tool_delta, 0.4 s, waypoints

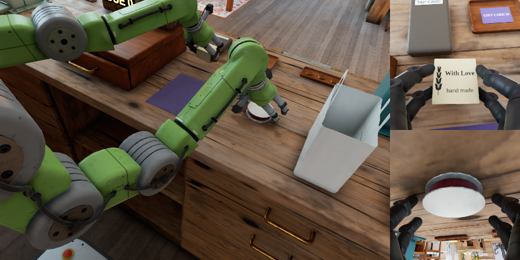R 243 489 599, 43 82 38, -66 0 75, 103, tips 18 -59 147, 18 59 147, -18 59 147, -18 -59 147. L 74 440 824, 36 79 49, 80 0 -60, 54, tips 18 35 146, 18 -35 146, -18 -34 146, -18 36 146. Camera 1414, 5 71 70, 100 -7 0

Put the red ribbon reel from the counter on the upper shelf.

R501500500500500500476t500512500i500488500m500487500r500513500 L500500500500500500485t500490498i500516497m500514497r500484497
